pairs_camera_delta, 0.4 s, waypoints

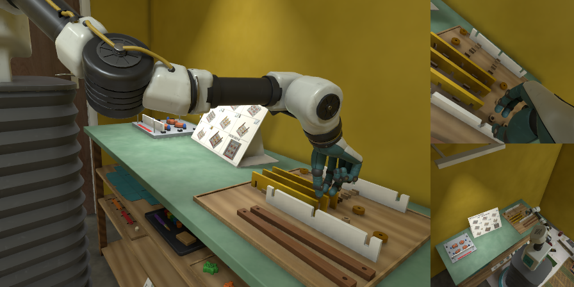R 232 99 600, -5 96 27, 81 -12 57, 17, tips 15 31 124, 24 63 125, 6 63 125, -10 40 66, -21 39 60. Base. Camera 1126, 5 -96 -27

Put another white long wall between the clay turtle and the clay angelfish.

position x=-3 y=+49 z=+4 rotation rx=+0.1 ry=-0.2 rz=-0.4 grip=-1 thumb thumb_x=+0 thumb_y=+1 thumb_z=+0 middle middle_x=+0 middle_y=+0 middle_z=+0 ring ring_x=+0 ring_y=+0 ring_z=-1 little little_x=+1 little_y=-1 little_z=-1 | base forward=+0 left=+0 turn_left=+0.0
